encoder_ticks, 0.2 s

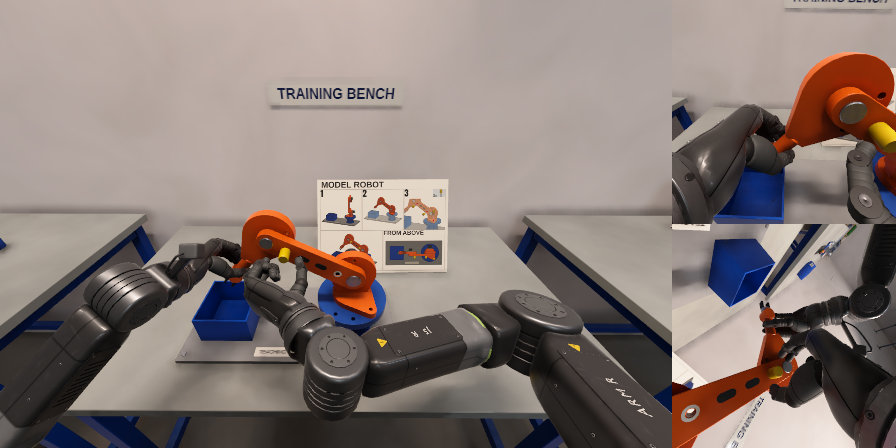R joints 76 15 -86 125 -9 -74 -20, 460 100 1059, 100 -2 6, 3 98 -18, 45, tips 15 17 124, 24 76 126, 7 78 126, -10 40 66, -21 39 59. L joints 32 46 -18 125 36 -65 71, 527 201 996, 40 -56 -73, -91 -32 -26, 14, tips 16 -34 124, 22 -61 125, 4 -66 124, -12 -72 121, -29 -65 109. Torso joints 257. Base. Head 0 29. Camera 120 2 1368, 84 0 -54, 0 -100 0
2918,2219,1067,3473,1951,1208,1815,45,15,17,124,24,76,126,7,78,126,-10,40,66,-21,39,59,2416,2570,1844,3468,2456,1307,2852,14,16,-34,124,22,-61,125,4,-66,124,-12,-72,121,-29,-65,109,257,0,0,2048,2047,2373

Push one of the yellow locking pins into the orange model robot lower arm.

2911,2206,1062,3500,1942,1167,1810,45,15,17,124,24,77,125,7,77,126,-10,40,66,-21,39,60,2417,2570,1846,3468,2459,1304,2856,0,22,-66,108,20,-43,117,4,-58,121,-12,-67,120,-26,-62,108,258,0,0,2048,2048,2373
